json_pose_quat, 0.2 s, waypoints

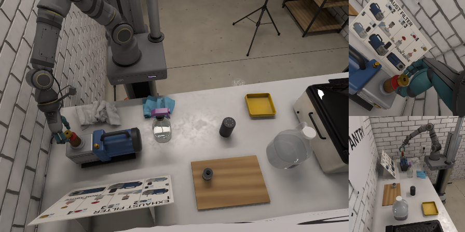R 489 -221 230, -1 0 -100, 100 -1 -1, 38, tips 13 14 104, 18 65 105, 4 64 105. Base. Camera 879 139 923, -51 6 -86, 14 99 -2
{"arm": {"position": [0.489, -0.221, 0.230], "rotation": [0.005, -0.710, -0.704, 0.005], "gripper": 0.038, "thumb": [0.013, 0.014, 0.104], "index": [0.018, 0.065, 0.105], "middle": [0.004, 0.064, 0.105]}, "base": [0.000, 0.000, 0.000]}

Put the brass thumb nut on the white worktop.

{"arm": {"position": [0.490, -0.221, 0.232], "rotation": [0.001, -0.843, -0.537, 0.005], "gripper": 0.039, "middle": [0.004, 0.065, 0.105]}}
